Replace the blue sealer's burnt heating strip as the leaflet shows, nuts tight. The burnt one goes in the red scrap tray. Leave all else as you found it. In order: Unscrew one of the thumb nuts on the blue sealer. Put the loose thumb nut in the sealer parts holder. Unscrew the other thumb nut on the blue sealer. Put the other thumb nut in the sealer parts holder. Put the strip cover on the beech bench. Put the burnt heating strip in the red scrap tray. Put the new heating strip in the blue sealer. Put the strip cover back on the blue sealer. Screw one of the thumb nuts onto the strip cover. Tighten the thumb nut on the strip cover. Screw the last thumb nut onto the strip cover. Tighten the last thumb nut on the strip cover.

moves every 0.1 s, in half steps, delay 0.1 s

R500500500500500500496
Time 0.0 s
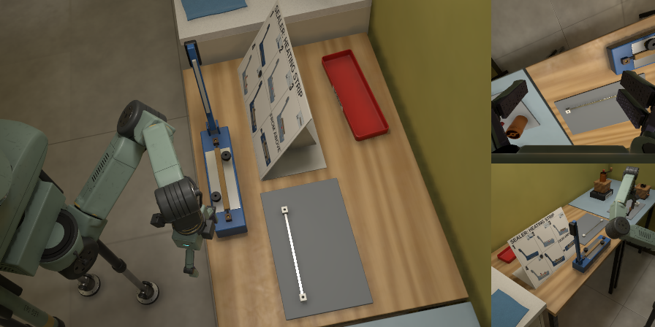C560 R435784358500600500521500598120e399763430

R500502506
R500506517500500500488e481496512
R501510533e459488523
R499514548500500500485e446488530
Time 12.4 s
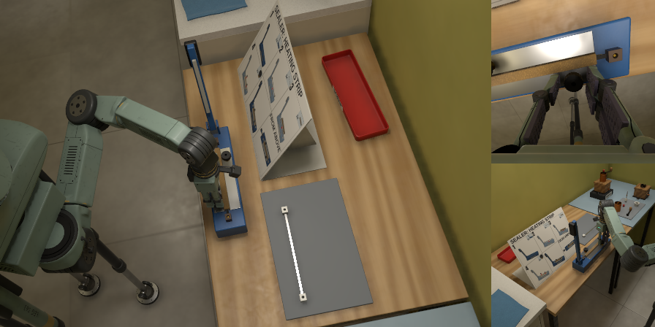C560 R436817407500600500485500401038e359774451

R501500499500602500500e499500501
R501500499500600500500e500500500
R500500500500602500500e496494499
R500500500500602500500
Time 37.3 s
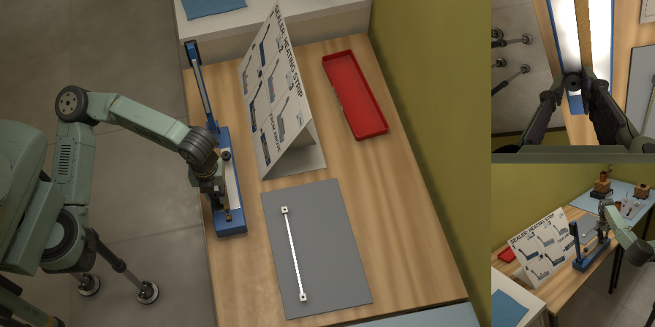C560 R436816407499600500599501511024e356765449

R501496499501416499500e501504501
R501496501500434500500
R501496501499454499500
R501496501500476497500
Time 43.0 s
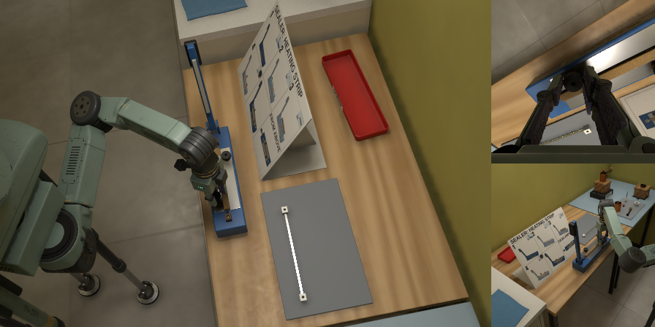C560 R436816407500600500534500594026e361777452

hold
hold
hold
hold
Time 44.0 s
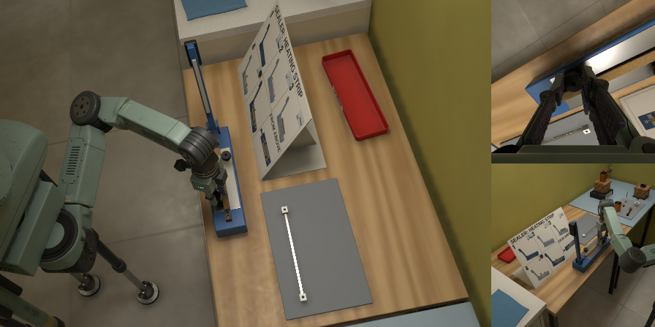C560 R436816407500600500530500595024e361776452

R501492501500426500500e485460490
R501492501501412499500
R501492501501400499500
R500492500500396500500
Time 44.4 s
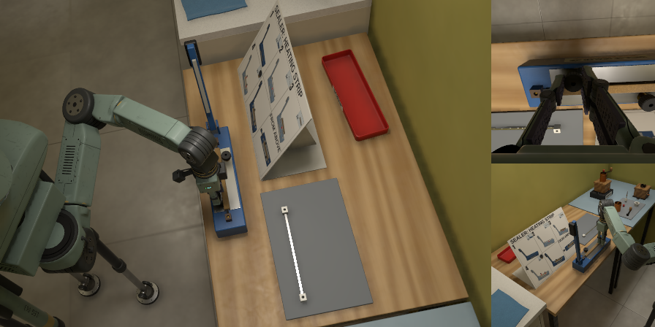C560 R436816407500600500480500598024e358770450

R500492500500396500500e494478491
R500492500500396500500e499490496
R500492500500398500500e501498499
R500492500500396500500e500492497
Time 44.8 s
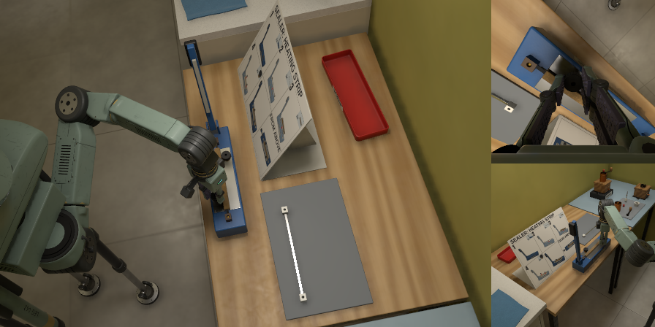C560 R436816407500600500419500558024e356765449

R500492500500398500500e501498499
R500492500500396500500e504504501
R500492500500398500500e503500500
R500492500500396500500e503500500
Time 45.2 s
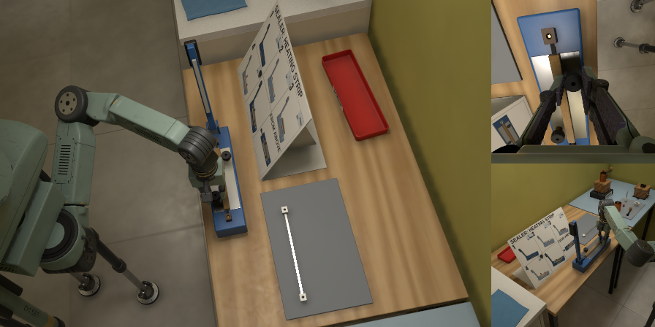C560 R436816407500600500401500487024e356766449

R500500500500398500500e500496497
R500504500500398500500e500502500
R500502500500396500500e499496499
R500500500500398500500e500500500
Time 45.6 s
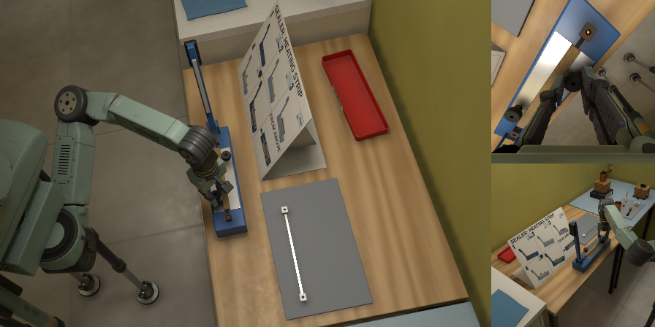C560 R436815407500600500437500422024e356765449

R500500500500398500500e499496499
R500500500500398500500e500502500
R500500500500396500500e499498499
R500500500500396500500e503508503
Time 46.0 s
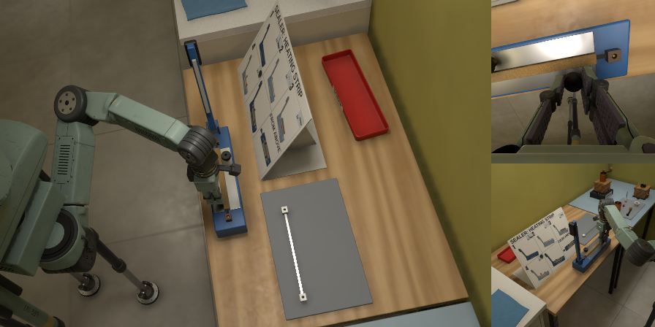C560 R436815407500600500507500400024e356765448

R500500500500396500500e500498500
R501500499500400500500e501502501
R501500499500398500500e497492497
R501500499500396500500e501504501
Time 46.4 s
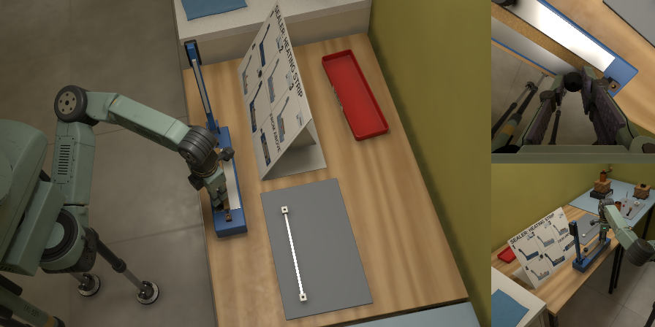C560 R436815407500600500573500432024e356765448

R500500500500396500500e499502501
R501500501500400500500e501508504
R501500501500400500500e497498500
R501500501501406499500e501504501
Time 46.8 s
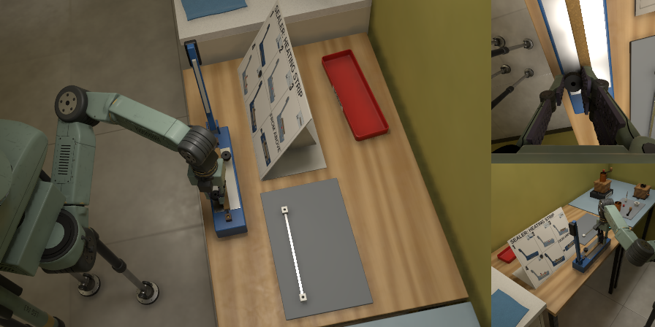C560 R436815407500600500600500500024e357765449

R501498501501414499500
R501498501500432500500e494486494
R500500500500452500500e499498499
R500500500500474500500
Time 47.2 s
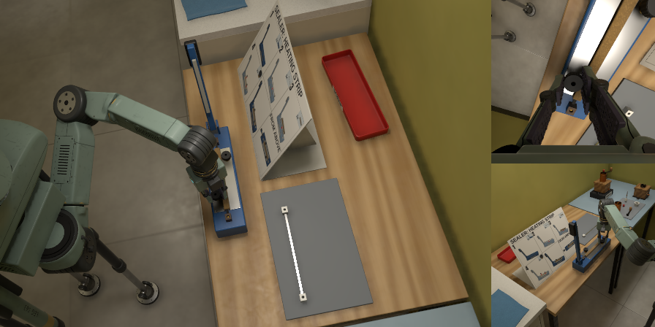C560 R436815407500600500582500558024e356764448

hold
hold
R500494500
R500488500
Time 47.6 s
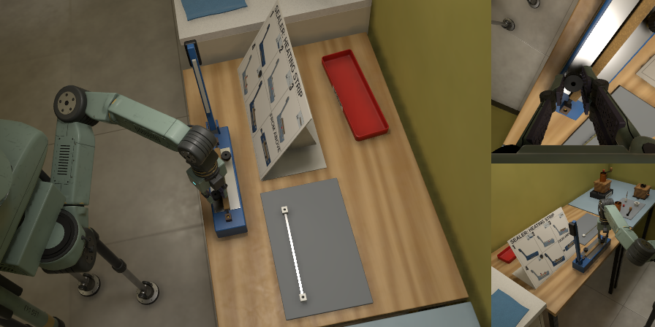C560 R436815407500600500574500567024e356764448

R500478500
R501472499500502500500
R511476494500514500500
R524484490500528500500e533506499
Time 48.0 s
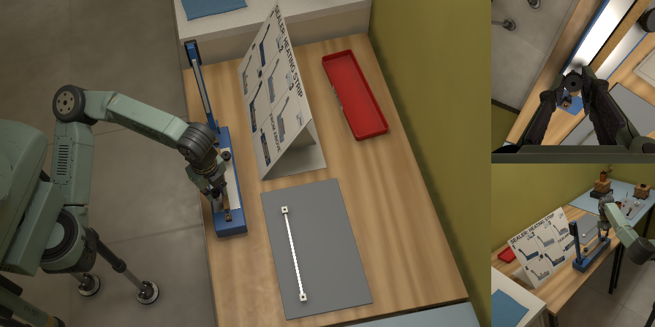C560 R436811407500600500575500566024e356762447

R531492486500536500500e542514501
R533494485501540499500e544514499
R534496483501540499500
R534498483500538500500
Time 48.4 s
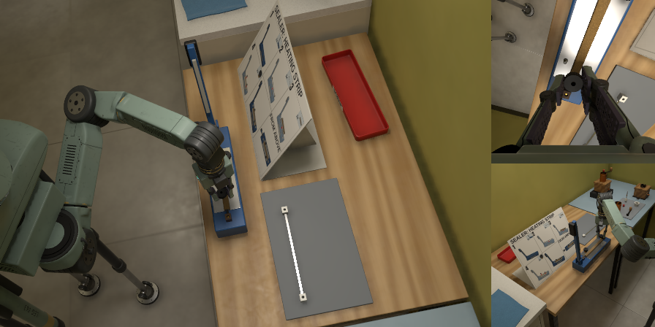C560 R442809404500600500589500546024e364764447

R534500483500540500500
R534498486500540500500
R534498486500540500500
R534500486501538499500
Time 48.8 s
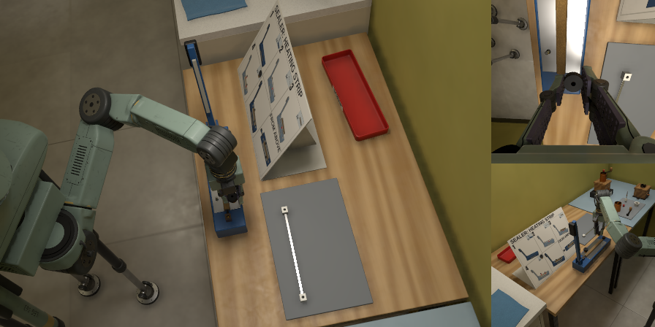C560 R450808401499600500598501519024e373766446

R534500483500538497500
R536500482499540499500
R536500485500540500500
R536500485500540500500
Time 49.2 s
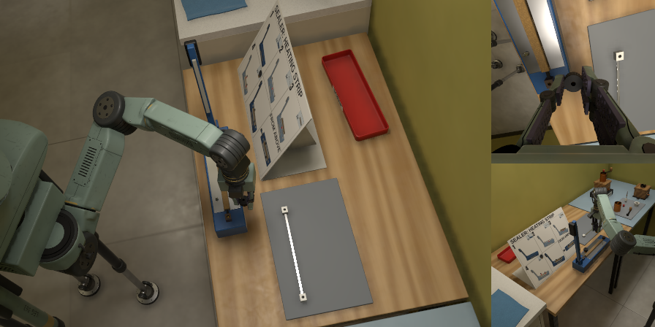C560 R457808398500600500599500490024e382769444

R537500484501538499500
R538502482501538499500
R540502481500538500500
R540504481499536499500
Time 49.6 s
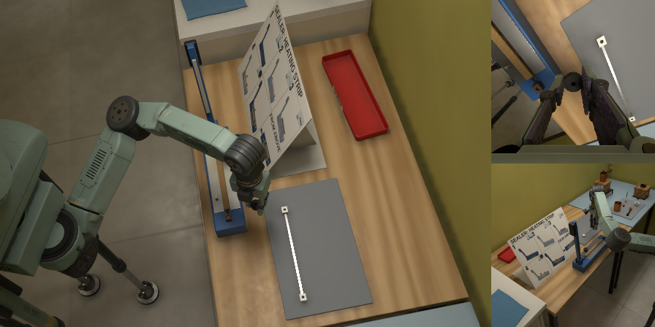C560 R465808394500600500592500462024e390770440

R541506482500532497500
R543508484501532499500
R544508482500532500500
R541508479500530500500e534500472
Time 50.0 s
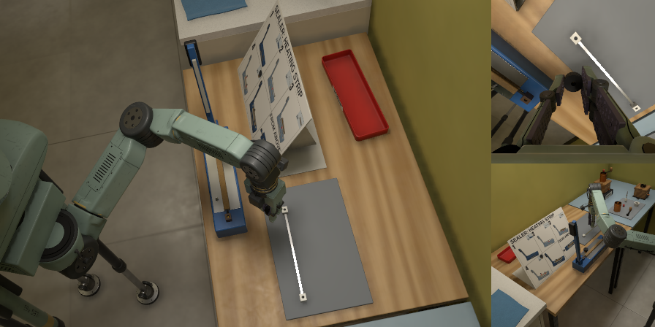C560 R474809391500600500580500440024e399772435

R541508479501530499500e530490471
R543510481501530499500e529494472
R543512481499532499500e530502474
R540514481499532499500
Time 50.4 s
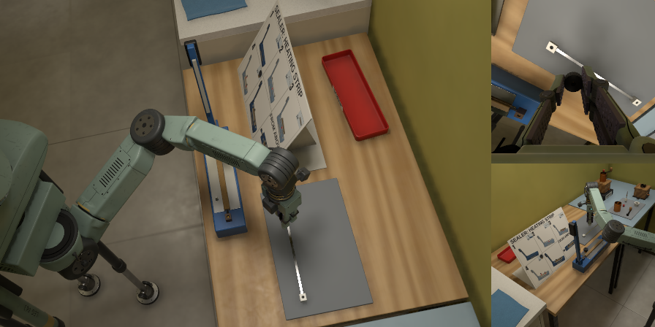C560 R483811386499600500564501423024e406772429

R538514482500532497500
R540514484501532499500
R540518484500536500500
R538522482500538500500
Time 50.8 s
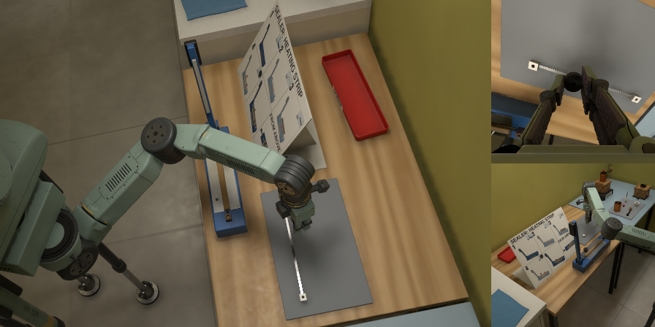C560 R491814383500600500544500410024e413774423

R533524485500538497500
R530524488500538497500
R523526489500540500500
R516530490500540500500
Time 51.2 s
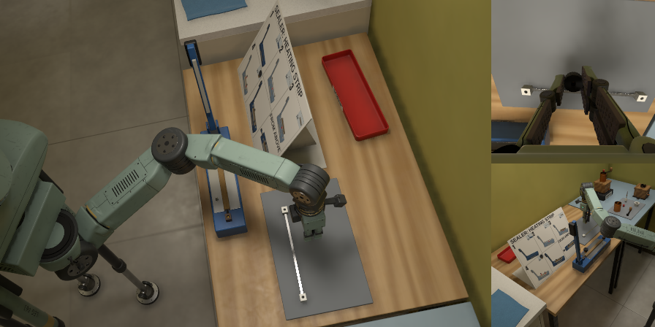C560 R498819380500600500518500402024e418777418

R507530496501536499500
R501528499500532500500
R500528500500526500500
R501524501499520499500
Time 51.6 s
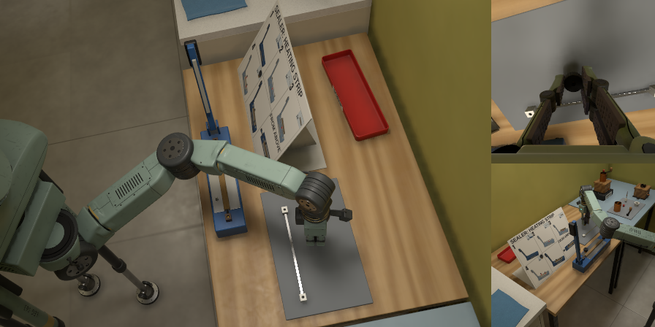C560 R500825378500600500491500400024e420780416

R500516500499514499500
R500510500500508500500
hold
hold
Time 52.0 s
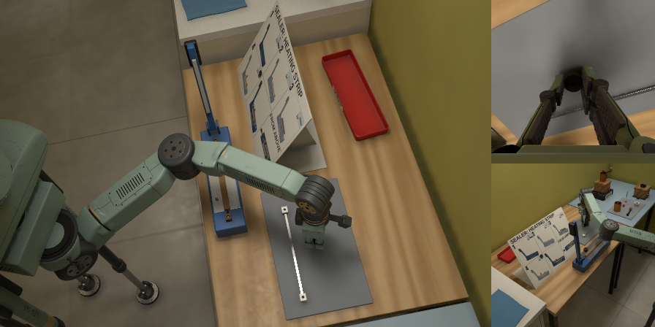C560 R500829378500600500479500402024e420783417

hold
R500500500500500500516
hold
hold
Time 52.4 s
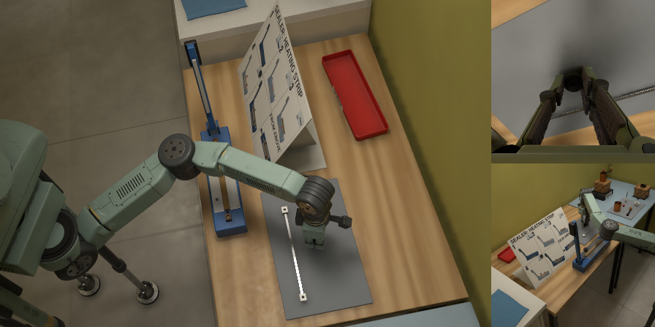C560 R500829378500600500479500402026e420783417

hold
hold
hold
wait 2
R500494500500504500500
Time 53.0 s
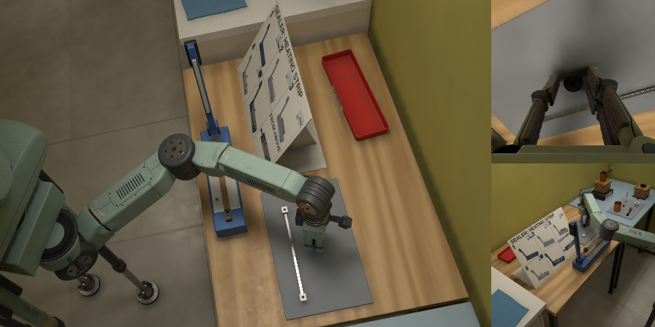C560 R501830378500600500479500402040e420783417

R499488499500510500500
R499480499500518500500
R499476501500524500500
R499472504500532500500
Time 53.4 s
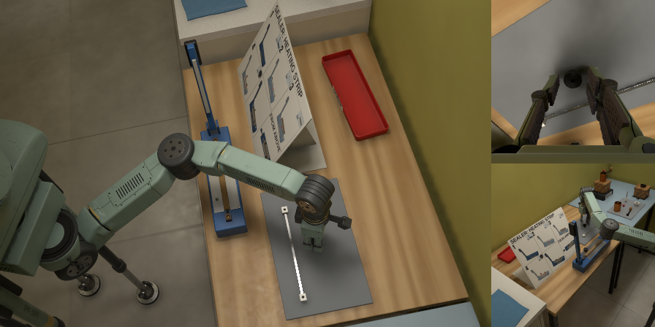C560 R500826378500600500470500405040e420782417

R497470506500538500500
R490470510500538500500
R484472515500538500500
R480476522500538500500
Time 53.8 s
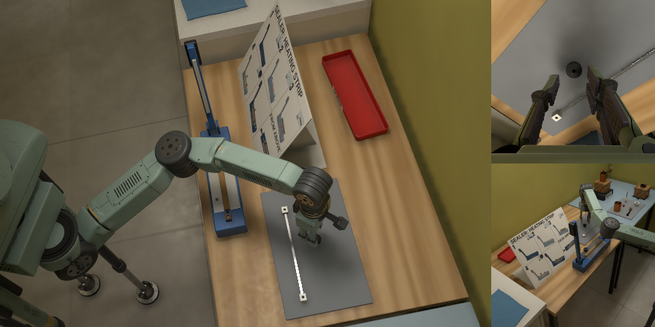C560 R499820380500600500446500416040e419779417

R476476527500540500500
R470478529501538501500e471476525
R467480532501536501500e467472526
R467482535500534500500
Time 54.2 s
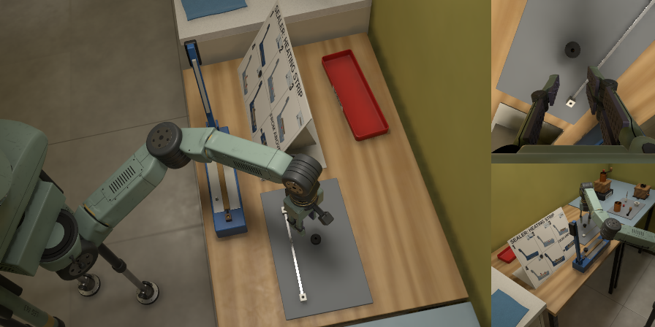C560 R493815386500600501424501435040e414776422

R467484535499532501500
R467486535499532501500
R467488535500530500500
R468488536500530500500
